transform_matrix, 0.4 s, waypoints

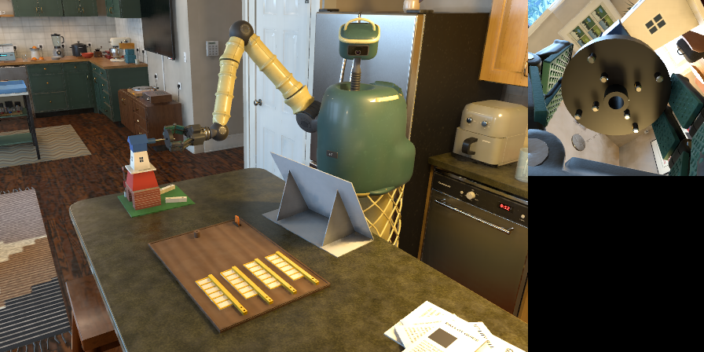R 752 -456 271, 96 -28 0, 23 79 -57, 81. Base. Camera 1785 1093 797, -67 -65 -36, -69 72 0
matrix: -0.159 0.229 0.960 0.752 -0.547 0.789 -0.279 -0.456 -0.822 -0.569 0.000 0.271; gripper: 0.081
base: 0.000 0.000 0.000

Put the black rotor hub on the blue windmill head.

matrix: -0.157 0.231 0.960 0.757 -0.553 0.785 -0.279 -0.456 -0.818 -0.575 0.005 0.272; gripper: 0.071
